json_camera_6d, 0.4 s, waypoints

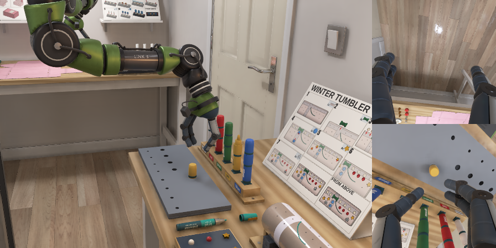R 38 56 1106, -9 92 38, -79 -30 53, 35, tips 0 -26 146, 12 26 147, -12 25 147. L -524 -358 1842, -2 94 33, -93 10 -35, 126, tips 0 75 145, 12 -74 147, -12 -74 147. Base. Camera 519, 2 -94 -33
{"right": {"position": [0.038, 0.056, 1.106], "rotation": [-0.603, 0.258, -0.755, -0.793, -0.297, 0.532], "gripper": 0.035, "thumb": [0.000, -0.026, 0.146], "index": [0.012, 0.026, 0.147], "middle": [-0.012, 0.025, 0.147]}, "left": {"position": [-0.524, -0.358, 1.842], "rotation": [0.358, 0.313, -0.880, -0.933, 0.098, -0.345], "gripper": 0.126, "thumb": [0.000, 0.075, 0.145], "index": [0.012, -0.074, 0.147], "middle": [-0.012, -0.074, 0.147]}, "base": [0.000, 0.000, 0.000]}

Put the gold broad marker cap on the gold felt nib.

{"right": {"position": [0.023, 0.104, 1.114], "rotation": [-0.603, 0.256, -0.755, -0.793, -0.297, 0.532], "gripper": 0.035, "thumb": [0.000, -0.026, 0.146], "index": [0.012, 0.026, 0.147], "middle": [-0.012, 0.025, 0.147]}, "left": {"position": [-0.524, -0.359, 1.842], "rotation": [0.358, 0.313, -0.879, -0.933, 0.098, -0.345], "gripper": 0.126, "thumb": [0.000, 0.075, 0.145], "index": [0.012, -0.074, 0.147], "middle": [-0.012, -0.074, 0.147]}, "base": [0.000, 0.000, 0.000]}
